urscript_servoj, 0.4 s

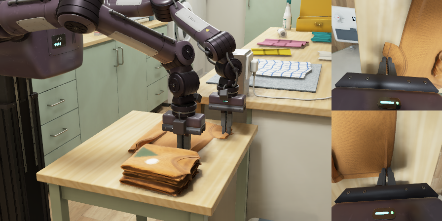R joints 100 9 -126 73 -59 19 66, 558 -73 14, 0 0 -100, 100 -1 0, 4. L joints 96 11 -127 54 -63 25 -133, 623 157 14, 0 0 -100, -100 -1 0, 4. Torso joints 703. Base. Camera 914 -1089 494, -36 88 -31, 93 37 -1
servoj([1.7525, 0.1633, -2.2027, 1.2710, -1.0321, 0.3333, 1.1513]) # right
rq_move(245) # right
servoj([1.6722, 0.1991, -2.2147, 0.9361, -1.0971, 0.4326, -2.3241]) # left
rq_move(245) # left
set_torso([0.703])
set_base([0.000, 0.000, 0.0000])

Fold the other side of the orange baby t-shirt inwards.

servoj([1.7470, 0.1657, -2.2033, 1.2766, -1.0304, 0.3276, 1.1537]) # right
rq_move(242) # right
servoj([1.6672, 0.2004, -2.2155, 0.9403, -1.0964, 0.4319, -2.3229]) # left
rq_move(241) # left
set_base([0.000, 0.000, -0.0001])
